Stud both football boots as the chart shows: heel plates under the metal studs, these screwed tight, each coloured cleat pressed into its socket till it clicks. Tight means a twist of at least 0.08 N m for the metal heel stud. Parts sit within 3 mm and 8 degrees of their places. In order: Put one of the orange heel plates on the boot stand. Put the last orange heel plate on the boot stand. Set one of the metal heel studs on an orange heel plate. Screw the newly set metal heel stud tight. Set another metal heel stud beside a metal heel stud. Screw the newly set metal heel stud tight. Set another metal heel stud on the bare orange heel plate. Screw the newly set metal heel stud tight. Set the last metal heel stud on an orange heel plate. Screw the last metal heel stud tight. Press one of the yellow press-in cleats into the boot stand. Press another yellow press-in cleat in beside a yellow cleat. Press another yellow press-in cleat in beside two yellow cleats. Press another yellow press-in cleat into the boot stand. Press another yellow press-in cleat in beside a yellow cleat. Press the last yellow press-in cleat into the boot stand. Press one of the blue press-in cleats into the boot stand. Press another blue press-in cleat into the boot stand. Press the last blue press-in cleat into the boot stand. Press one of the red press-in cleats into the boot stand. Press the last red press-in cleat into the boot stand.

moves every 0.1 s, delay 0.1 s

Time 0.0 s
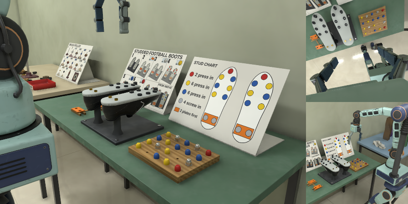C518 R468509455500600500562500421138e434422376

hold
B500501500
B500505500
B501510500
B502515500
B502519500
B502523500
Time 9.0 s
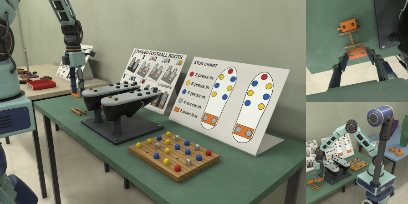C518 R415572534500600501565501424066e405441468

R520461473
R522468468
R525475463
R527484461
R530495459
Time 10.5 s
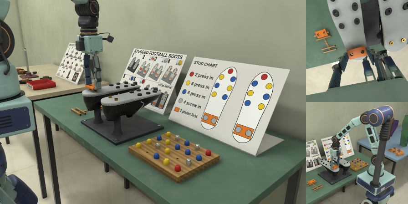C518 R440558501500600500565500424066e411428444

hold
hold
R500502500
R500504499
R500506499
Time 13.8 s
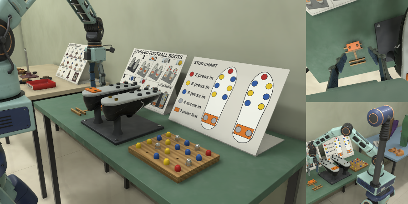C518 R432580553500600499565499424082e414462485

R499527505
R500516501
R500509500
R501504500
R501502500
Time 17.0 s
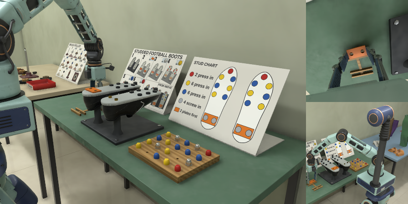C518 R431596555500600500565500424066e415470489

R500483500
R501471497
R503463492
R506455486
R508451480
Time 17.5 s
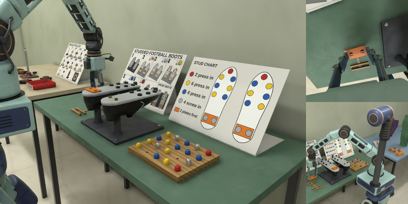C518 R432582552500600501565500424066e414462485

R510451475
R511455470
R514461464
R516469459
R518478453
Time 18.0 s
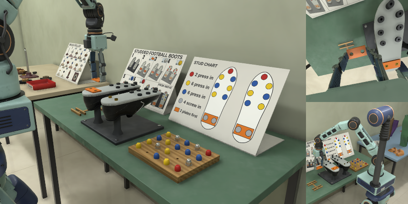C518 R438558536501600501565500424066e414443468

R518487450
R520494449
R520498448
R520500449
R520501449499499500500
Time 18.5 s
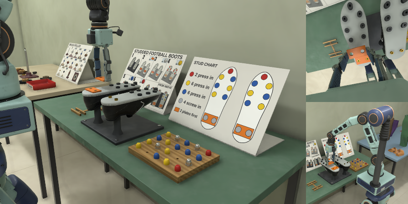C518 R450553506500600501565501424066e415429445

R520500449
R520499450
R519500451
R518503453
R513507464
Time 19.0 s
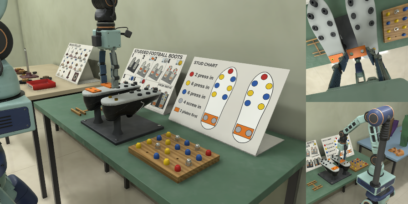C518 R461553479500600501565501424066e414425432

R509510476
R505509488
R502507495
R501505499
R501504500
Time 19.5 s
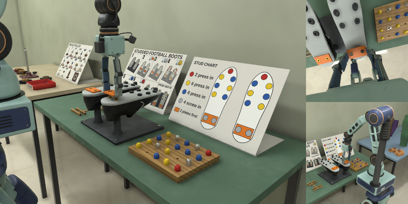C518 R464557472500600500565500424066e416425432

hold
R500501500
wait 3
R500503499500501500500
R499505499
R500506499
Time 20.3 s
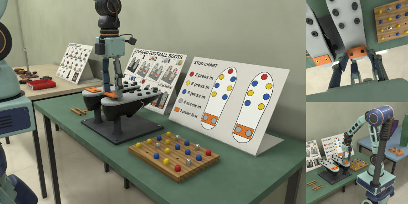C518 R464559472500600500565500424066e417426433

R500506500
R500505500
R500504500
hold
R500501500
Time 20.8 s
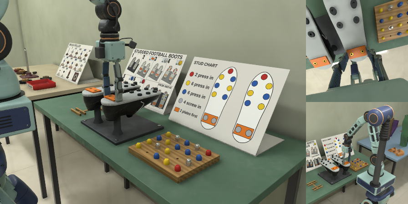C518 R464562472500600500565500424066e419427434

hold
hold
R500501500500500500514
R500501500500500500513
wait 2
R500493499
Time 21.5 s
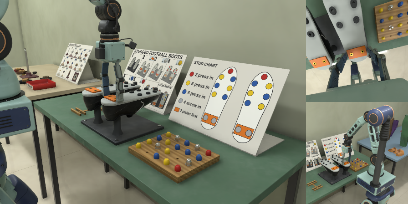C518 R464562472500600500565500424080e419427434

R501482499
R501481499
R500490500
hold
hold
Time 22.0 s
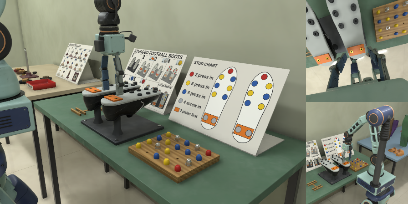C518 R464556471500600500565500424080e415425431

hold
R500490500500500500460
R502482499500499500460
R514486489500491500460
R527497478500482500460
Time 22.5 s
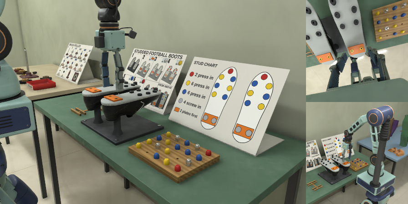C518 R465551471501600500567500425068e414424428

R535505471500475501466
R536509470500472500500
R535513469500469500500
R534517471499467499500
R532521474499466499500
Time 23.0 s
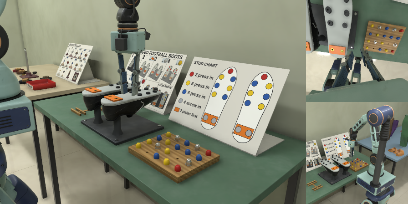C518 R484555455499600501595501468028e426428428

R531526476500464499500
R530529478500465499500
R527532479500467499500
R521536483500468499500
R516536487500470499500e530520496
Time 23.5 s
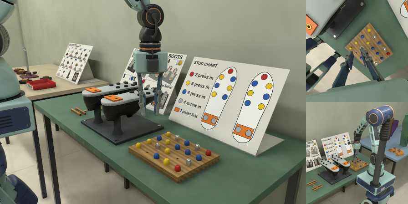C518 R501571443499600500595501532028e447437425

R510530493500474499500
R504522497500478499500
R501514499500487499500
R500508500
R500505501
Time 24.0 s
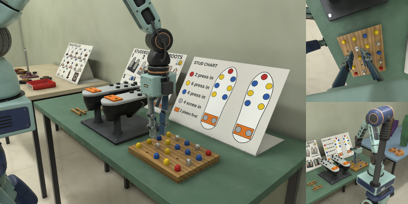C518 R504584440499600500576500565028e455443424

R500503501500500500500
R500502501
hold
hold
hold
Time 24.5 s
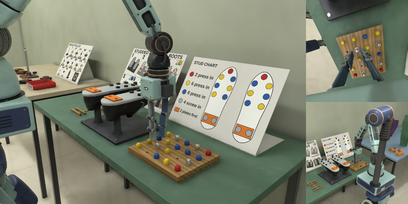C518 R504585440500600500576500565028e456444424

hold
R500511501
R500520501
R500519501
R500512500
R500505500
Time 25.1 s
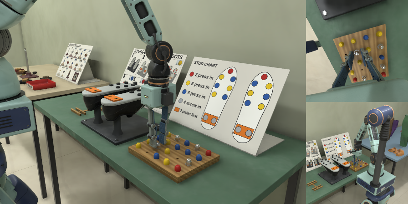C518 R504592441499600500576501565028e459448425

hold
hold
R500500500500500500472
hold
hold
hold
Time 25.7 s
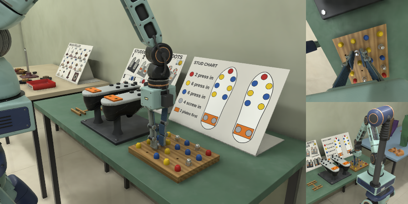C518 R504593441500600500576500565017e460449426

hold
hold
hold
hold
R500492500
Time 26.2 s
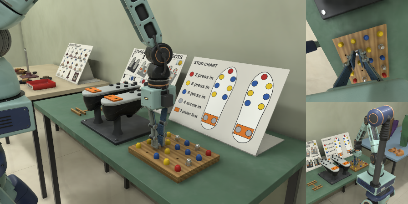C518 R504593441500600500576500565014e460449426

R500483501500498500500
R497471503500491500500
R493463506500483500500
R486458512500478500500
R480455519500475500500
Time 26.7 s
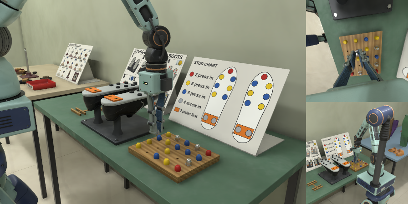C518 R502579443500600500563500577014e453442423

R476455523500473501500
R473458525500471501500
R471464527500469501500
R469469530500467501500
R466476534500466501500
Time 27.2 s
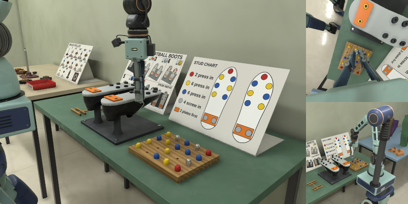C518 R488556456501600500513500599014e433429420

R464484537500466501500
R463493539500467501500
R463500539500467501500
R463504539500467501500
R461505539501467501500
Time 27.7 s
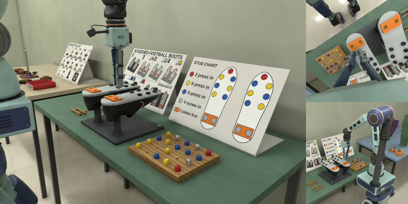C518 R467551476500600499451501587014e424426423

R461504538501469501500
R460502538501470500500
R460501538501472500500
R461501535500474501500
R469502528500476501500
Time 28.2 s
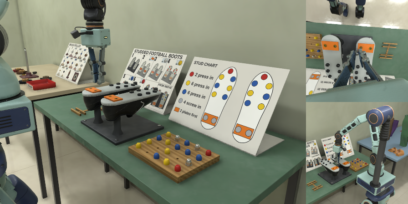C518 R443552499500600499409501541014e426428432

R480502519501481501500e513507507
R489501511501489501500e514506501
R496500504e509503499
R498500502e506502499
Re505502498
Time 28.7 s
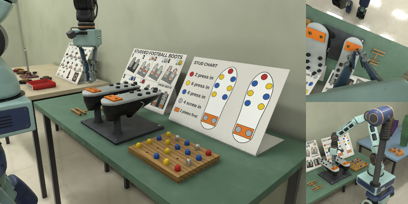C518 R437553504500600500403500524014e430431434

hold
hold
hold
R500507499e507503501
R500513498e514506502
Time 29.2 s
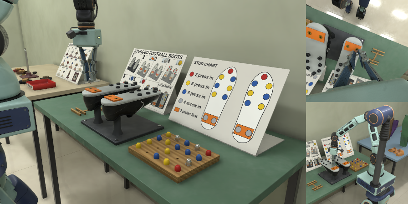C518 R437553504500600500403500524014e432431434

R500513499e511506502
R500509500e506504503
R500505500e502502502
R501503500500503499500e500500501
R501501500500523500500
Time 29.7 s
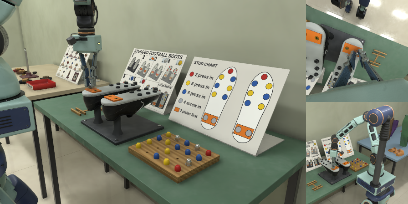C518 R437558504500600500403500524014e436434435

R501501500500544500500
R501501500500554499500
R501501500500556499500e479493509
R502501500500556500500
R502501500499555500500
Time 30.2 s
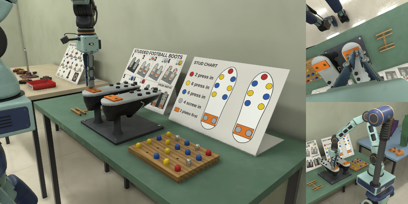C518 R436558504500600500455499589014e429431438

R502501500499555500500
R502501499500555499500
R502501499500555499500
R502501499499556500500
R502501499499556500500
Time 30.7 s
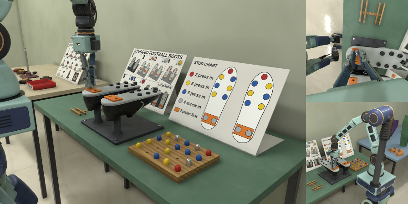C518 R436558504500600501554500584014e422429440

R502501498499556500500
R502501498499556500500
R501501498499556500500
R501501498500555500500
R501501498500555500500
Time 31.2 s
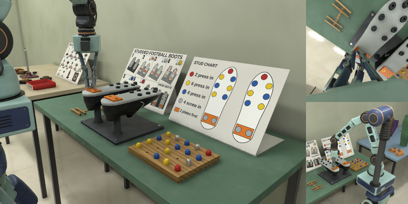C518 R437559504500600501599500484014e416429443

R500501497499556500500
R500501497499556501500
R500501497500556501500
R499501498499555500500
R499501498499555500500
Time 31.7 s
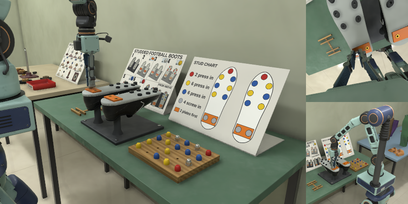C518 R437559504500600500536500407014e411428445

R499500498500556501500
R499501498500555501500
R499501499499555500500
R499501499499556500500
R499501499500555500500
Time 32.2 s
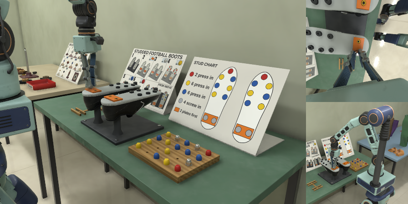C518 R437559504500600500436500423014e406429447

R500501499500554500500
R500501500500554500500
R500501500500555500500
R500501500500552500500
R501501500500532500500
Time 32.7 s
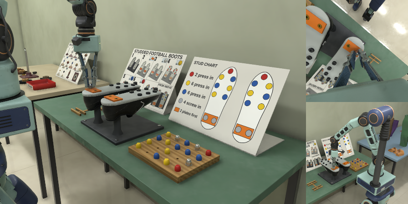C518 R437559504500600500401500514014e401429450

R501501500500511500500
hold
hold
R501501500500499500515
R501501500500499500510
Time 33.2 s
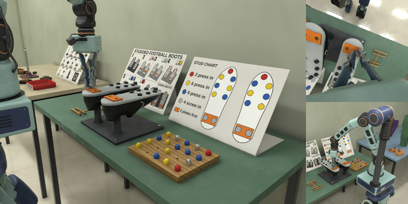C518 R437559504500600500403500524014e401429450

hold
hold
R500500500500496500500
R500500500500477500500
R500500500500456500500
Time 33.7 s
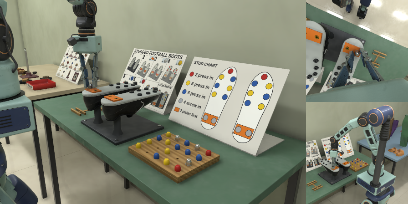C518 R437559504500600500400500509024e402429450

R501500500500447500500
R500499500500445500500
R500499500500446500500
R500499500500445500500
R500500500500445500500
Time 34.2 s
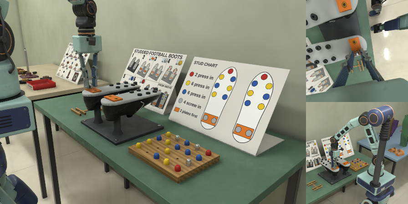C518 R437559504500600500433500425024e406429448

R500500500500446500500
R500500500500446500500
R500501500500445501500
R499501500500445501500
R500500500500446500500
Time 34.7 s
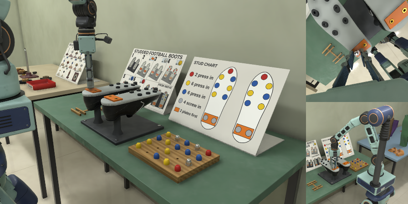C518 R437559504500600500531500405024e411428446

R500499501500445500500
R500500501500445500500
R500500500500446500500
R500500500500446500500
R500499500500446500500
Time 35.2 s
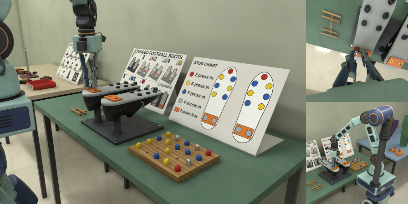C518 R437559504500600500598500480024e415429444

R501500500500446500500
R500500500500445500500
R500500500500446500500
R500500500500446500500
R500500500500445500500
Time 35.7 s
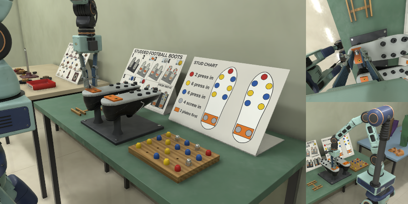C518 R437559504500600500559500581024e422429441

R500500500500445500500
R500500500500446500500
R500500500500446500500
R500500500500445500500
R500500500500445500500
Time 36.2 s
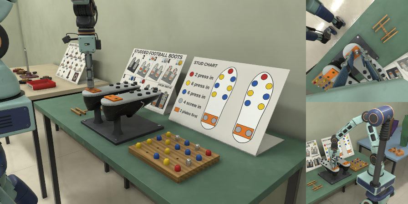C518 R437559504500600500459500591024e428431438

R500500500500446500500
R500501500500446501500
R500501500500448501500
R500500500500468500500e506503497
hold
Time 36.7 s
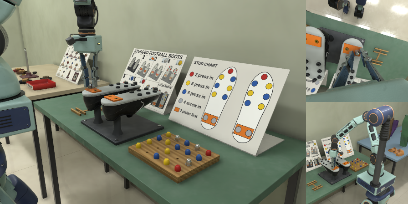C518 R437559504500600500403500525024e436433436

hold
hold
R500500500500500500500
hold
R500500500500500500475
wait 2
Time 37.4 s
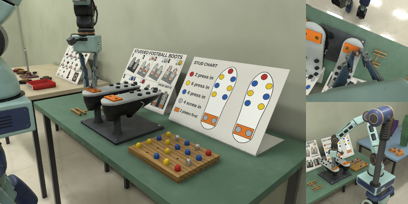C518 R437559504500600500403500524022e435433436

hold
hold
hold
R501500500500513500500
R501500500500535500500
